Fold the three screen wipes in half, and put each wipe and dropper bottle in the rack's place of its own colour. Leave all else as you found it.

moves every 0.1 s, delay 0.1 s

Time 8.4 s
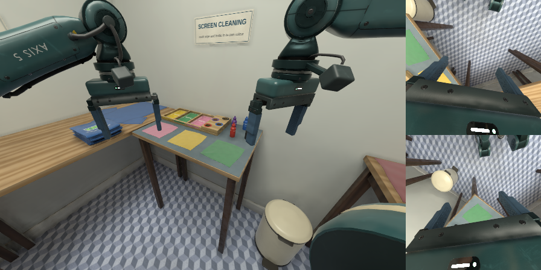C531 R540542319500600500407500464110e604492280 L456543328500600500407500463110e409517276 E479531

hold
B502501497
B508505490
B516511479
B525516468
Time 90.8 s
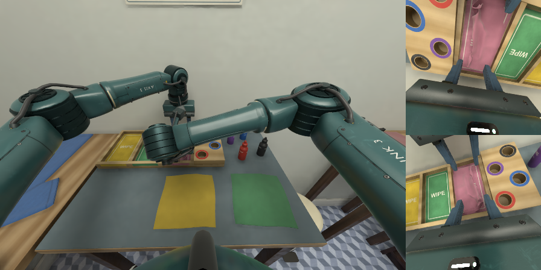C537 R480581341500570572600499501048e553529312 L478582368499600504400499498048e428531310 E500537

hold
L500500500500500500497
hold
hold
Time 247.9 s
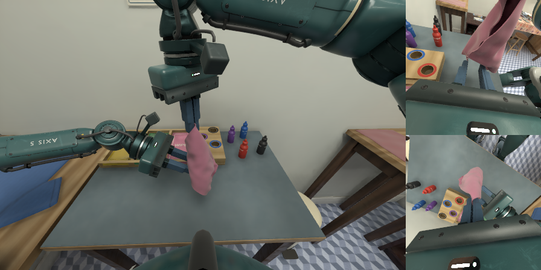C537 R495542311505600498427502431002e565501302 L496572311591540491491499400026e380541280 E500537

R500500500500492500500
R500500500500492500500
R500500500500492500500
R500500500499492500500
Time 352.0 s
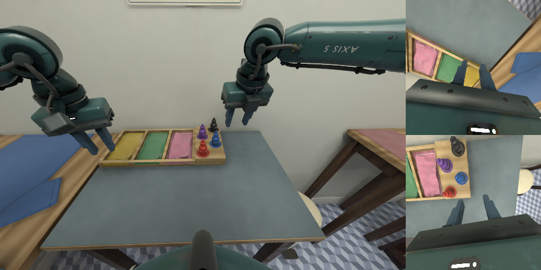C537 R527556340495597525598500519044e595505293 L436560315500600510405503469029e376520268 E500537

R523501484500496500500
R523501484500496500500
R523500484500496500500
R522499484500496500500
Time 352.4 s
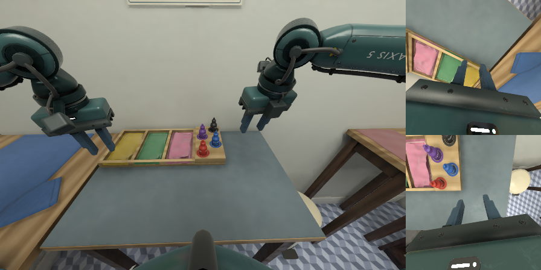C537 R537557333493597525597500525044e606508286 L436560315500600510405503469029e376520268 E500537

R520499485499497499500
R519500488499497499500
R515500491
R510500494500499500500
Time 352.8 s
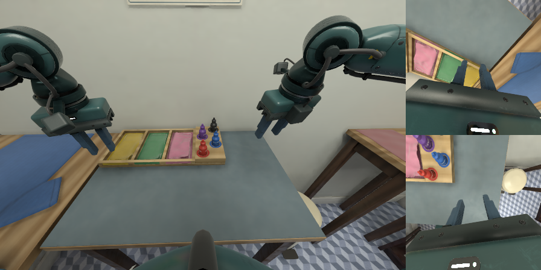C537 R544556327493597525596500529044e614511279 L436560315500600510405503469029e376520268 E500537

R505500496500499500500
hold
R500500500
hold
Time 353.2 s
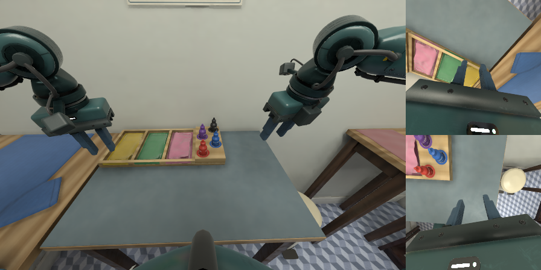C537 R547556326492597525595500531044e617512277 L436560315500600510405503469029e376520268 E500537

hold
hold
hold
hold
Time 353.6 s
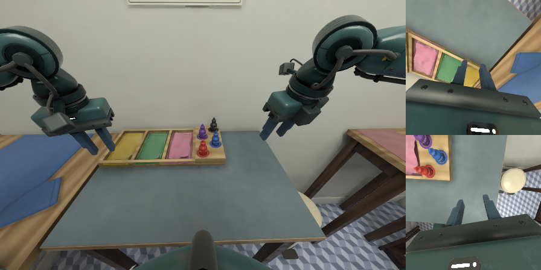C537 R547556326492597525595500531044e617512277 L436560315500600510405503469029e376520268 E500537

hold
hold
hold
hold
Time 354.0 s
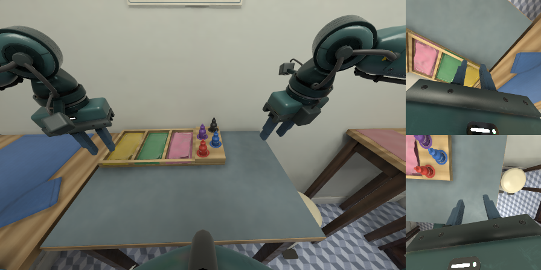C537 R547556326492597524595500531044e617512277 L436560315500600510405503469029e376520268 E500537

done
